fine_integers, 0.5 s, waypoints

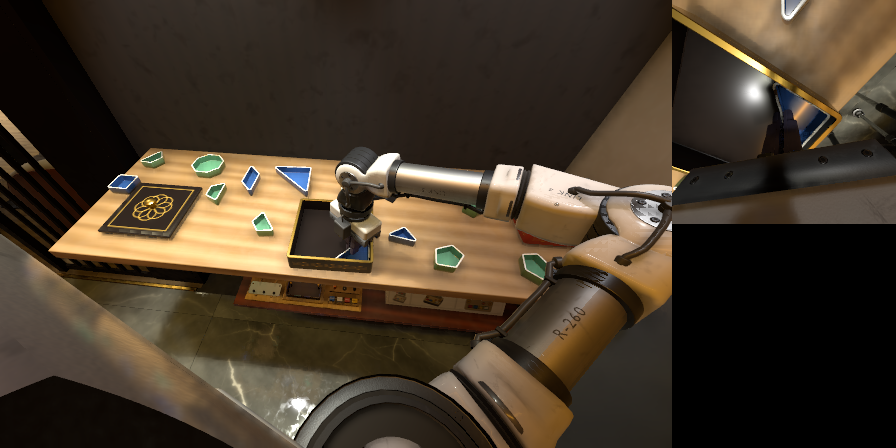R 607 189 32, 0 0 -100, -37 -93 0, 2. Base. Head 28 48. Camera 239 37 555, 59 31 -74, 47 -88 0
60700,18890,3202,-30839,5977,-11,248,0,0,0,4905,8387

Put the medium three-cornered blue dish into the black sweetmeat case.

60748,18805,3201,-30847,6004,-39,1748,0,0,0,4905,8387
